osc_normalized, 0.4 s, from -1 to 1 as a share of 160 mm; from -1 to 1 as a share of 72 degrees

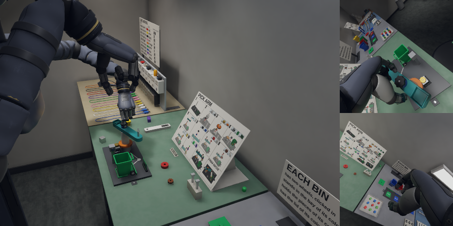R 420 -300 557, 0 0 -100, 98 19 0, 23, tips 14 21 124, 15 74 125, 6 43 74, -10 40 66, -21 39 59. L 415 224 173, 0 1 -100, -8 100 1, 41, tips 15 -8 125, 15 -84 125, 6 -44 74, -10 -40 66, -22 -39 60. Base. Camera 426 -872 788, 17 87 -47, 98 -18 1

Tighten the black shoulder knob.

[0.000, 0.000, 0.000, 0.000, 0.000, 0.000, 0.52, 0.000, 0.000, 0.000, 0.000, 0.000, 0.000, 0.000, 0.000, 0.000, 0.000, 0.000, 0.000, 0.000, 0.000, 0.000, -0.005, 0.000, -0.008, 0.005, 0.001, 0.438, 0.45, 0.000, -0.020, -0.006, 0.000, 0.042, -0.005, 0.000, 0.000, 0.000, 0.000, 0.000, 0.000, 0.000, 0.000, 0.000, 0.000, 0.000, 0.000]
